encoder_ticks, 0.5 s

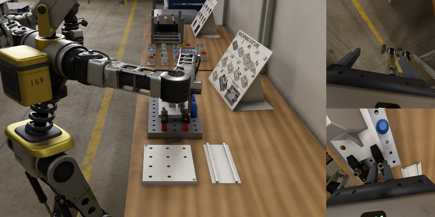R joints 83 74 -82 113 89 -92 2, 388 -337 97, 0 0 -100, 60 -80 0, 16. L joints 89 80 -70 126 101 -105 48, 322 321 181, 0 0 -100, 0 -100 0, 110. Torso joints 431. Base. Camera -603 -1215 690, 64 65 -41, 72 -70 2
2993,2887,1118,3332,3058,998,2076,16,3062,2957,1249,3481,3200,849,2589,110,431,0,0,2048

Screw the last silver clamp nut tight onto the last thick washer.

2993,2887,1117,3331,3059,999,2837,0,3063,2957,1249,3481,3200,849,2589,110,431,0,0,2048
